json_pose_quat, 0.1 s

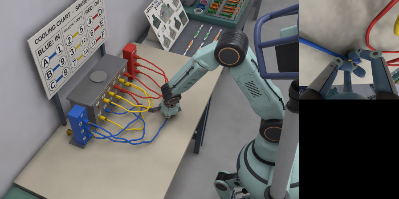R 433 -51 861, 13 -32 -94, 17 -93 34, 16, tips 0 28 101, 9 1 129, -11 -1 130. Base. Camera 89 896 2014, 30 -63 -72, -91 -42 -1
{"arm": {"position": [0.433, -0.051, 0.861], "rotation": [0.166, 0.980, 0.094, 0.052], "gripper": 0.016, "thumb": [0.000, 0.028, 0.101], "index": [0.009, 0.001, 0.129], "middle": [-0.011, -0.001, 0.130]}, "base": [0.000, 0.000, 0.000]}

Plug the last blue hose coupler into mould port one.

{"arm": {"position": [0.432, -0.050, 0.862], "gripper": 0.001, "thumb": [0.000, 0.028, 0.102], "index": [-0.008, 0.001, 0.116], "middle": [0.004, -0.002, 0.121]}}
